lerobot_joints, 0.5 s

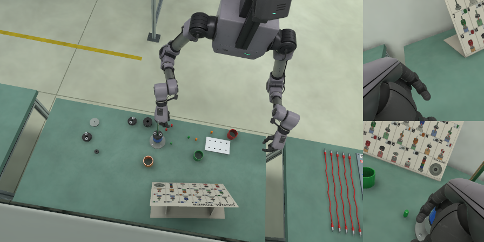R joints -13 27 126 30 -69 21, 419 -299 127, 1 27 -96, 100 0 1, 15, tips 15 24 124, 22 64 125, 5 44 74, -11 40 66, -27 37 59. L joints 1 16 122 23 -83 23, 470 280 160, -1 -30 -95, -99 -10 4, 14, tips 15 -26 125, 22 -67 126, 5 -43 74, -11 -40 66, -27 -37 59. Torso joints 481. Base. Camera 996 -265 1452, -42 3 -91, -15 98 10
{"right_j1.pos": -12.6, "right_j2.pos": 26.6, "right_j3.pos": 125.6, "right_j4.pos": 30.2, "right_j5.pos": -69.3, "right_j6.pos": 21.1, "right_grip.pos": 16, "right_thumb_x.pos": 15.1, "right_thumb_y.pos": 23.7, "right_thumb_z.pos": 124.0, "right_index_x.pos": 22.0, "right_index_y.pos": 64.1, "right_index_z.pos": 124.8, "right_middle_x.pos": 5.0, "right_middle_y.pos": 43.6, "right_middle_z.pos": 73.8, "right_ring_x.pos": -11.3, "right_ring_y.pos": 39.9, "right_ring_z.pos": 65.6, "right_little_x.pos": -27.0, "right_little_y.pos": 37.3, "right_little_z.pos": 59.1, "left_j1.pos": 0.9, "left_j2.pos": 16.1, "left_j3.pos": 121.8, "left_j4.pos": 23.4, "left_j5.pos": -83.2, "left_j6.pos": 22.7, "left_grip.pos": 15, "left_thumb_x.pos": 15.2, "left_thumb_y.pos": -26.1, "left_thumb_z.pos": 124.5, "left_index_x.pos": 22.3, "left_index_y.pos": -67.0, "left_index_z.pos": 125.6, "left_middle_x.pos": 5.0, "left_middle_y.pos": -43.3, "left_middle_z.pos": 74.0, "left_ring_x.pos": -11.3, "left_ring_y.pos": -40.1, "left_ring_z.pos": 66.1, "left_little_x.pos": -27.0, "left_little_y.pos": -37.3, "left_little_z.pos": 59.0, "t1.pos": 480.9, "forward.pos": 0.0, "left.pos": 0.0, "turn_left.pos": 0.0}

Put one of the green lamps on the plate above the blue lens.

{"right_j1.pos": -11.3, "right_j2.pos": 22.1, "right_j3.pos": 125.1, "right_j4.pos": 27.3, "right_j5.pos": -71.7, "right_j6.pos": 18.5, "right_grip.pos": 15, "right_thumb_x.pos": 15.3, "right_thumb_y.pos": 25.9, "right_thumb_z.pos": 124.1, "right_index_x.pos": 22.1, "right_index_y.pos": 66.8, "right_index_z.pos": 125.4, "right_middle_x.pos": 5.0, "right_middle_y.pos": 43.6, "right_middle_z.pos": 74.5, "right_ring_x.pos": -11.3, "right_ring_y.pos": 39.9, "right_ring_z.pos": 66.3, "right_little_x.pos": -27.0, "right_little_y.pos": 37.3, "right_little_z.pos": 60.1, "left_j1.pos": 0.9, "left_j2.pos": 16.3, "left_j3.pos": 121.8, "left_j4.pos": 23.6, "left_j5.pos": -83.1, "left_j6.pos": 22.8, "left_grip.pos": 15, "left_thumb_x.pos": 15.3, "left_thumb_y.pos": -26.1, "left_thumb_z.pos": 124.6, "left_index_x.pos": 22.5, "left_index_y.pos": -67.1, "left_index_z.pos": 125.6, "left_middle_x.pos": 5.0, "left_middle_y.pos": -43.3, "left_middle_z.pos": 74.1, "left_ring_x.pos": -11.4, "left_ring_y.pos": -40.4, "left_ring_z.pos": 66.1, "left_little_x.pos": -27.3, "left_little_y.pos": -37.2, "left_little_z.pos": 59.1, "t1.pos": 480.9, "forward.pos": 0.0, "left.pos": 0.1, "turn_left.pos": 0.0}
